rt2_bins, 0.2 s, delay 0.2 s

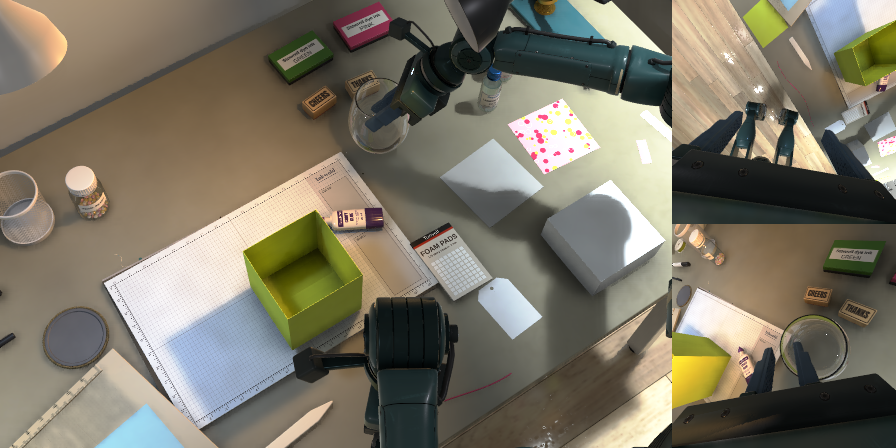R 526 -543 853, 60 15 -78, -7 -97 -25, 27. L 415 -30 1099, 0 0 -100, 0 -100 0, 110. Camera 408 250 2043, 11 -45 -89, -98 -21 -1

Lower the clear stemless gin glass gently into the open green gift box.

0 129 128 126 128 128 128 193 128 128 128 128 128 128 0
